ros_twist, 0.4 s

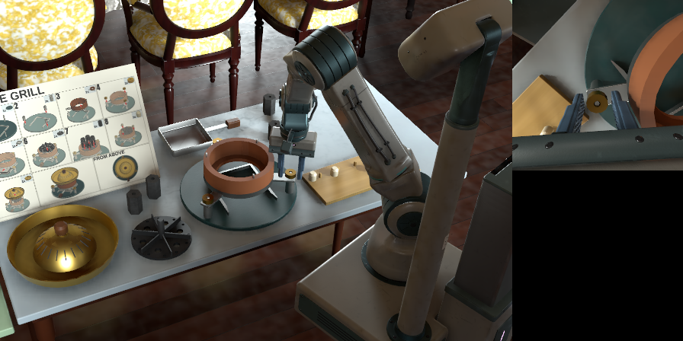R 426 -40 74, 0 0 -100, 81 59 0, 36. Base. Camera -508 1067 1259, 53 -56 -63, -71 -71 3

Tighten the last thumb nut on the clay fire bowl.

twist: {linear: {x: 0.000, y: 0.000, z: 0.000}, angular: {x: 0.00, y: 0.00, z: 1.89}}
gripper: {position: 0.036}
cmd_vel: {linear: {x: 0.000, y: 0.000}, angular: {z: 0.000}}
